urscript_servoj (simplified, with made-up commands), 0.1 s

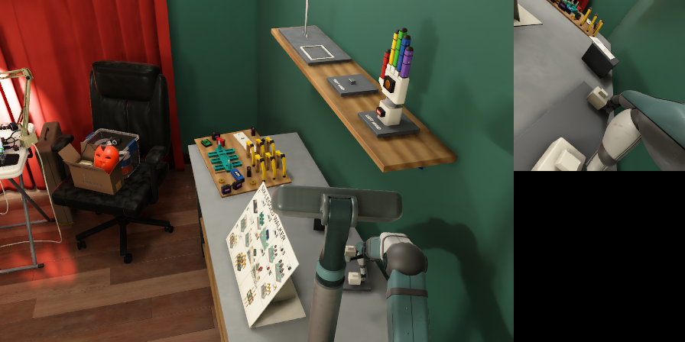R joints -50 53 83 6 -2, 488 533 26, 3 0 -100, 62 79 2, 96, tips 14 -19 119, 18 112 120, 4 114 121. Torso joints 602. Base. Camera -463 -195 1258, 46 67 -58, 83 -56 0
servoj([-0.8747, 0.9195, 1.4502, 0.1099, -0.0420])
rq_move(0)
set_thumb([0.014, -0.019, 0.119])
set_index([0.018, 0.112, 0.120])
set_middle([0.004, 0.114, 0.121])
set_torso([0.602])
set_base([0.000, 0.000, 0.0000])

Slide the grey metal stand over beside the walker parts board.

servoj([-0.9079, 0.9186, 1.4523, 0.1089, -0.0534])
set_thumb([0.016, -0.019, 0.119])
set_index([0.021, 0.113, 0.120])
set_middle([0.004, 0.113, 0.121])
set_base([0.000, 0.000, -0.0021])
